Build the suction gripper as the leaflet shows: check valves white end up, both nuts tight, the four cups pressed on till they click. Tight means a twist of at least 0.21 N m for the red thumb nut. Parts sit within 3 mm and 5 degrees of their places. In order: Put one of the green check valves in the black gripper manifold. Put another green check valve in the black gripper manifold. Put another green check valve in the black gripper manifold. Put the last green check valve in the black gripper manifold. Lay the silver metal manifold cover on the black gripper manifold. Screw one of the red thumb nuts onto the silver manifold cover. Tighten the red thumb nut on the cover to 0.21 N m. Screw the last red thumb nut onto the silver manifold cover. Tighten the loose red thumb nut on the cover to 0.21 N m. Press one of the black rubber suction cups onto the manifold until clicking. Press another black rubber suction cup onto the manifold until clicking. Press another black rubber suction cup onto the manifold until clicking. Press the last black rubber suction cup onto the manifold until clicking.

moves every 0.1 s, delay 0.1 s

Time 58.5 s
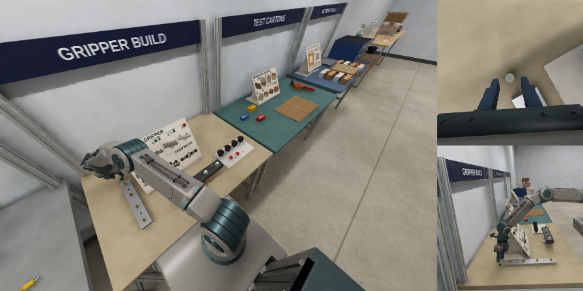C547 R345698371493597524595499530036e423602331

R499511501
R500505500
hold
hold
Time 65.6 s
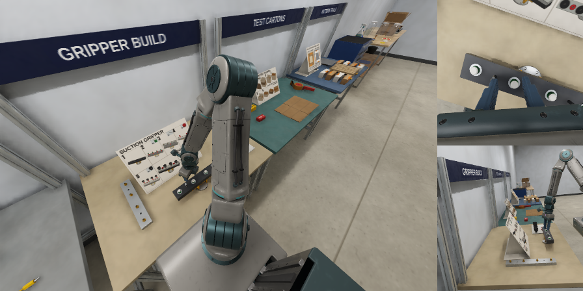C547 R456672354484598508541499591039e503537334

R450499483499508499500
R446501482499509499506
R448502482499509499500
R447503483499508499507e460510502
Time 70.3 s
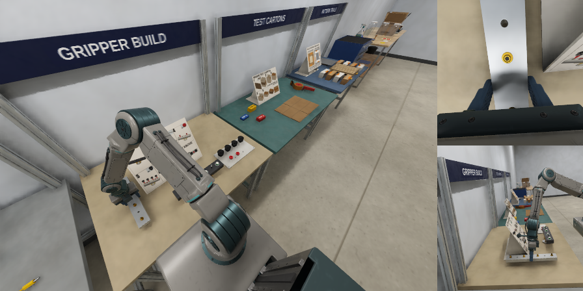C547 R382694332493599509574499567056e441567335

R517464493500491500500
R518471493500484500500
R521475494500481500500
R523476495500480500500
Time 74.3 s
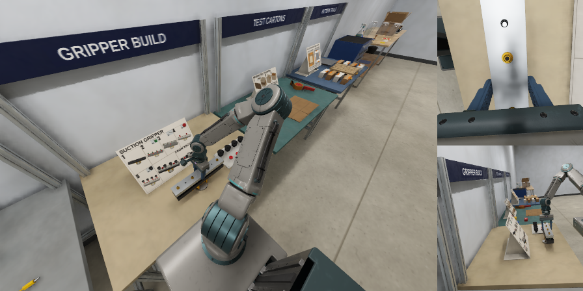C547 R471681361491599492433500574056e539563351

R500509500
R500507500
R500503499
hold
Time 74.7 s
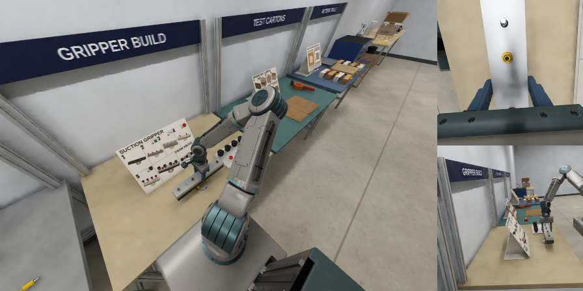C547 R471684362491599492433500574056e538565353

hold
hold
R500502500500500500516
hold
R500501500
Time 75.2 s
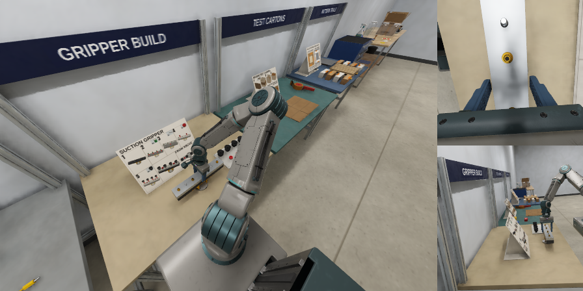C547 R471684362491599492433499574072e537565353

hold
hold
hold
hold
R500492500
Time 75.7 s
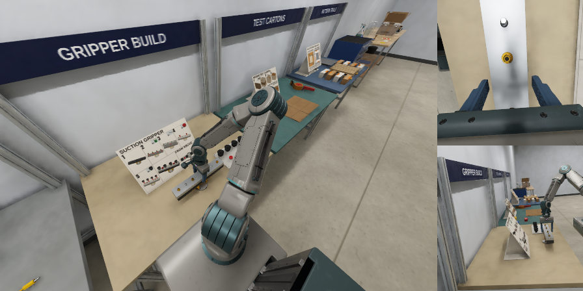C547 R471684362491599492433500574072e537565353

R502484502500500500503e507493491
R511478510e516492485
R521478520501500499489e523494482
R532485531501500498500
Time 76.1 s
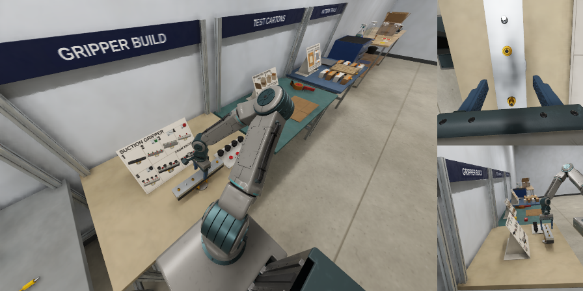C547 R475677366491599493433499574067e543562348

R538493537502500498492
R540498540502500498500
R541500539502500497496e519510494
R541501539502500497500e517512497
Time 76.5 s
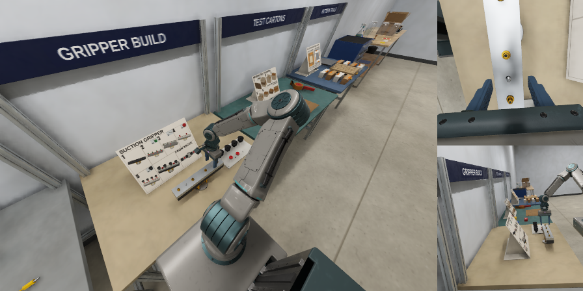C547 R489675379494600495433500574055e550563344

R541502540503500498494e516512497
R540502539503500498500e513512499
R540503539502500497495e511514501
R540507539502500497500e509517504
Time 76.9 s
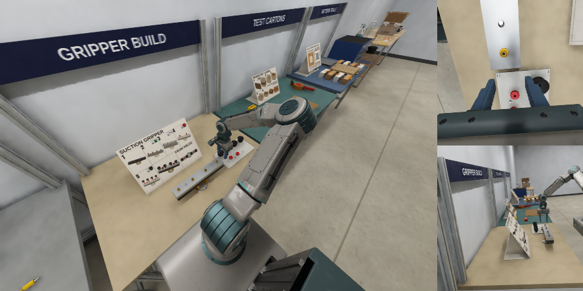C547 R508676397498600498433500574044e558570343

R538514537503500497500e508521507
R528528527
R516538515
R506535506
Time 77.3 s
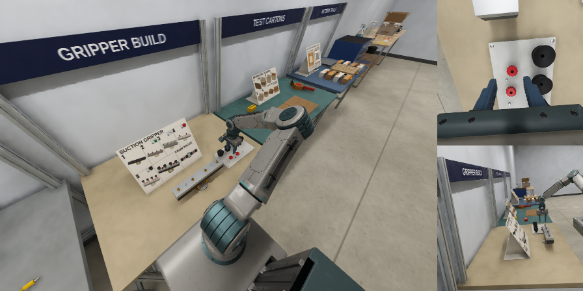C547 R520686409500600500433500574044e561580347

R501524502
R500512500
hold
hold
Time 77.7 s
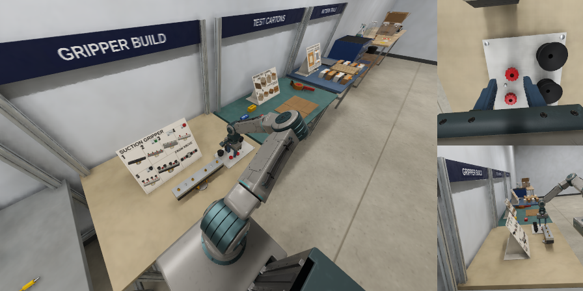C547 R521693409500600501433500574044e560584349

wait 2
R499505500
R499511501
R499518502
R499521502e500517507
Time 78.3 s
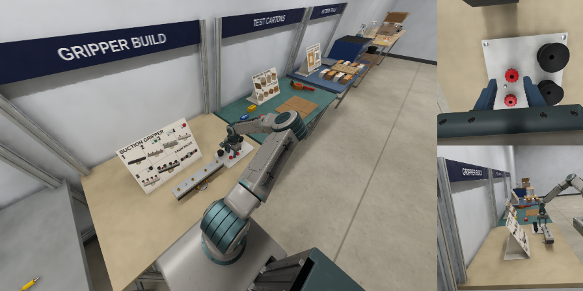C547 R521695409500600501433500574044e560585350

R499519501
R499512500
R500505500
hold
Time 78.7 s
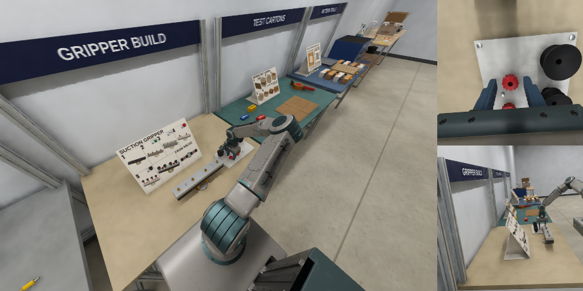C547 R520702410500600501433500574044e560590352

R500500500
R500500500500500500460
R499500500500500500460
R500500500500500500470
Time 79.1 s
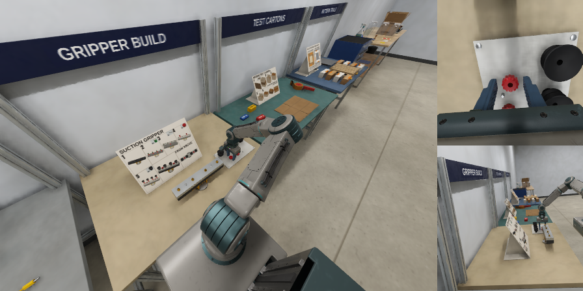C547 R520702410500600501433500574030e560591352

hold
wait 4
R500493499
R500484499
R500471500
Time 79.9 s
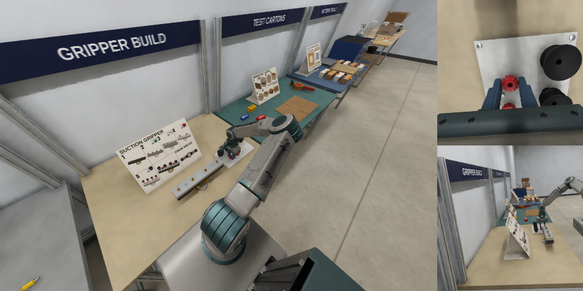C547 R520701410500600501433500574027e560590352

R499461500e502477488
R496453496e501472485
R491452491499498500500e499469484
R483460484499488500500e498473486
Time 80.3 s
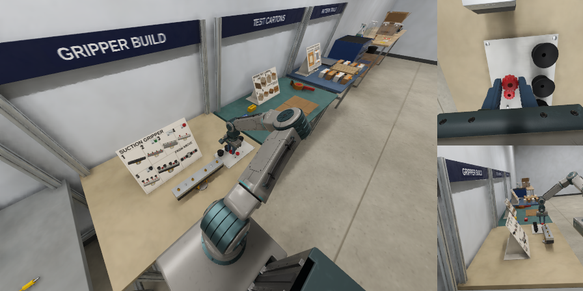C547 R519684409501600501432500574027e560580347

R476471478500476500500e499480488
R471481471500464500500e500486490
R467485466499457500500e500490493
R465489464499454500500e499493496
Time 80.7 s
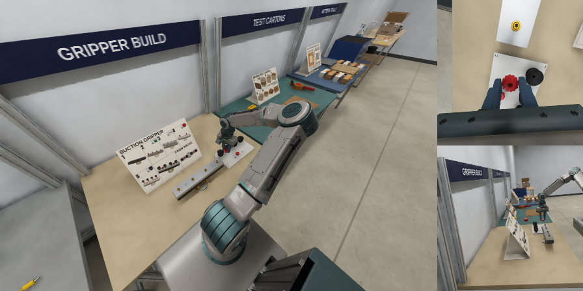C547 R507672397500600501406500535027e559570342

R465493463500454500500e499496498
R467495465500454501500e499499500
R470496468499456501500e498502503
R474500473499470500500e495502506
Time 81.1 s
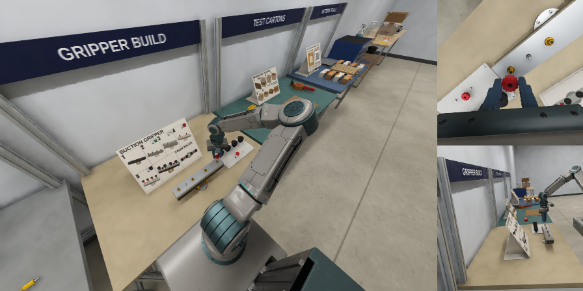C547 R495669384500600501403500478027e559569341

R479504479500486500500
R487509488500496500500
R495513495
R500510499
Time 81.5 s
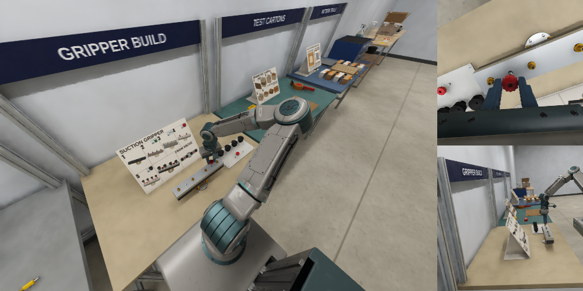C547 R487673377500600501409500458027e556570345

hold
hold
hold
R500502501
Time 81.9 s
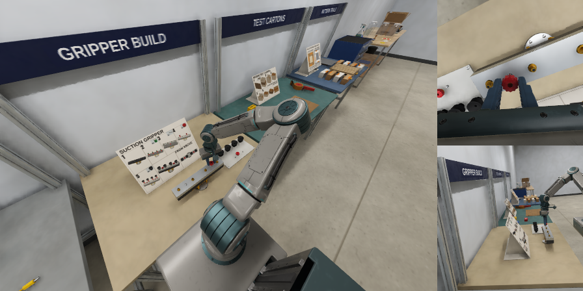C547 R487674377500600501409500458027e556570345

R500505500
R500507500
R500507500500502500500
R500504500500515500500
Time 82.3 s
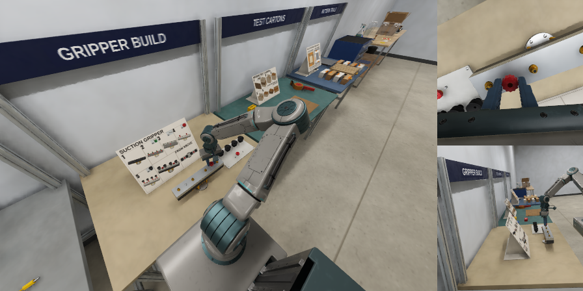C547 R487676377500600500409500459027e556572346

R500501500500527500500e496496500
R500500500500522500500
hold
hold
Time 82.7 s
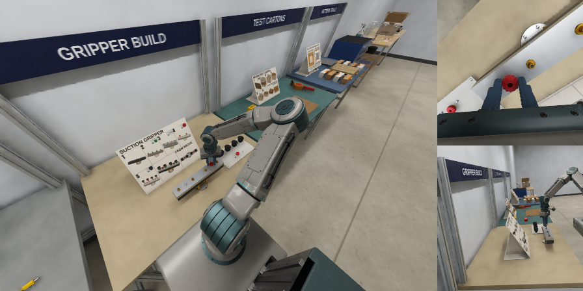C547 R487676377500600500401500485027e555570346

hold
R500502500
R500503500500504500500
R500503500500523500500
R500502500500543500500e492491500
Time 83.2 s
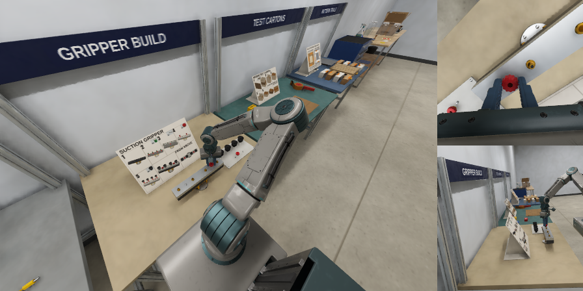C547 R487677377500600501401500486027e554570346

R500502500500553500500
R500502500500556500500e488488500
R500502500500556500500
R500502500500556500500e486487499
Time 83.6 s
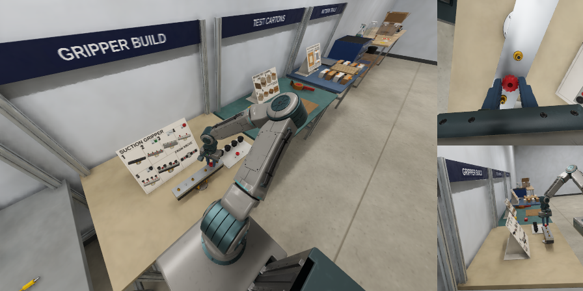C547 R487677377500600501420500560027e549564346

R500502500500557500500
R500502500500557500500e484487499
R500502500500556500500
R500502500500556500500e483488499
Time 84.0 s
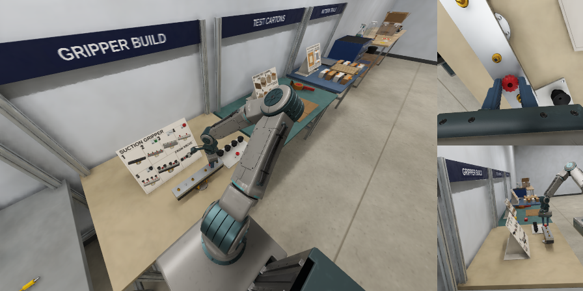C547 R488677377501600500477500597027e544560345

R500502500500557500500
R500502500500557500500
R500502500500556500500e480488499
R500502500500556500500
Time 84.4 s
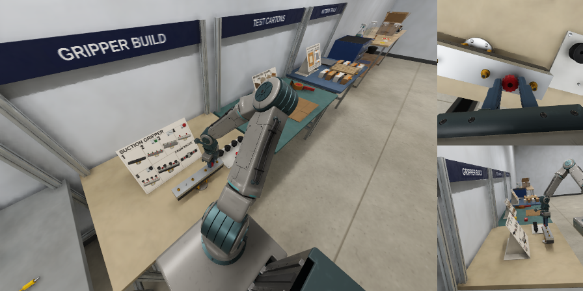C547 R488677377501600500562500578027e535552344

R500502500500556500500
R500502500500557500500e477489498
R500502500500557500500
R500502500500556500500
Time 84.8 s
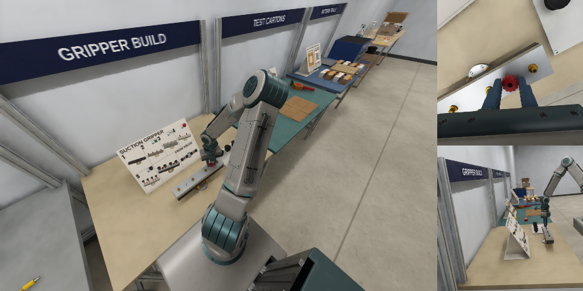C547 R488677377500600500598500520027e528549343

R500502500500556500500e478492498
R500502500500557500500
R500502500500557500500
R500502500500556500500
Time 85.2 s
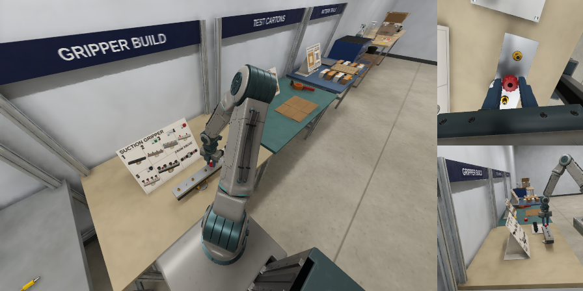C547 R488677377500600499583500444027e519545342

R500502500500556500500e480496498
R500502500500557500500
R500502500500557500500
R500502500500556500500
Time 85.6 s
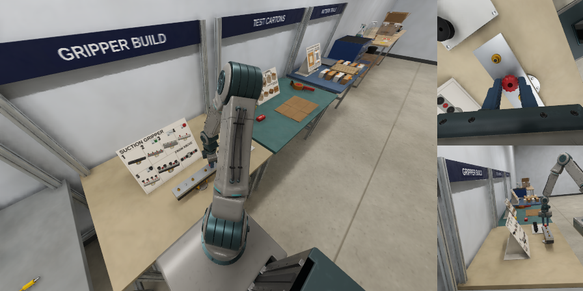C547 R487677377499600500517500401027e510542341

R500502500500556500500e481498498
R500502500500556500500
R500502499500557500500e469498496
R500502499500557500500e459499495
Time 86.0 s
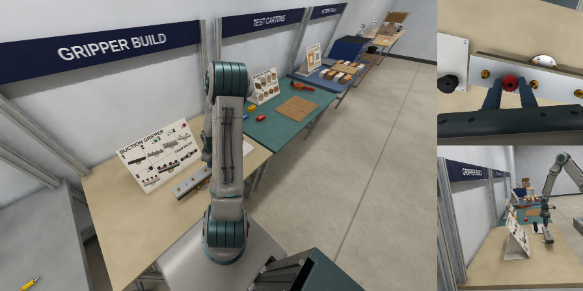C547 R487677377499600500442500419027e502541339

R500502499500556500500e456501494
R500502499500552500500e458504495
R500502500500534500500
R500502500500514500500
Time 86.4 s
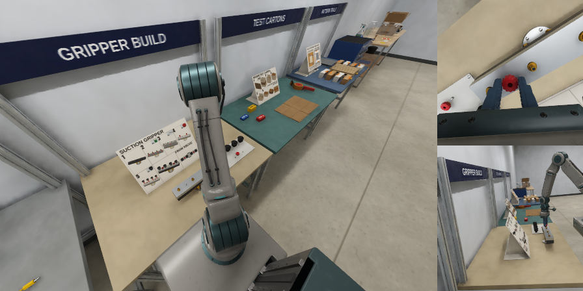C547 R487677377499600501401500484027e485541337

hold
hold
R500502500500500500515
R500502500500500500509
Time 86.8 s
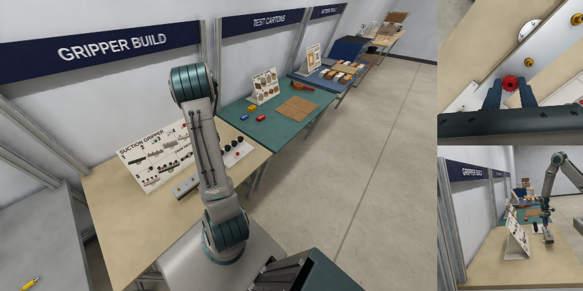C547 R487677377500600501400500496027e483541337

hold
hold
R500500499500488500500e498500499
R500500500500466500500
